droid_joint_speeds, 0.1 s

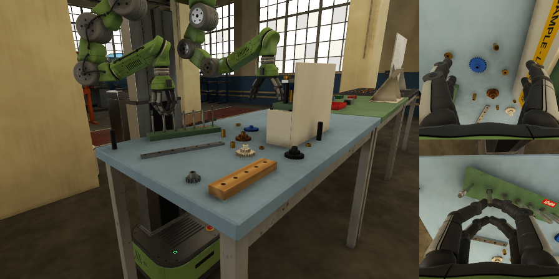R joints -40 -59 31 141 121 147 71, 158 -127 973, 0 1 -100, 0 100 1, 4, tips 19 -8 146, 18 12 146, -18 5 145, -18 -5 145. L joints 11 -35 78 74 110 160 -82, 406 260 1009, 0 0 -100, 100 0 0, 126, tips 18 74 147, 18 -74 147, -18 -74 147, -18 74 147. Torso joints 805. Base. Camera 965 -683 1118, -68 68 -27, 72 70 -3

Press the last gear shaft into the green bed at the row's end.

[0.04, 0.05, -0.12, 0.02, 0.09, -0.11, 0.04, 1.00, 0.000, 0.000, 0.000, 0.000, 0.000, 0.000, 0.000, 0.000, 0.000, 0.000, 0.000, 0.000, 0.00, 0.00, 0.00, 0.00, 0.00, 0.00, 0.00, 0.00, 0.000, 0.000, 0.000, 0.000, 0.000, 0.000, 0.000, 0.000, 0.000, 0.000, 0.000, 0.000, 0.000, 0.000, 0.000, 0.00]
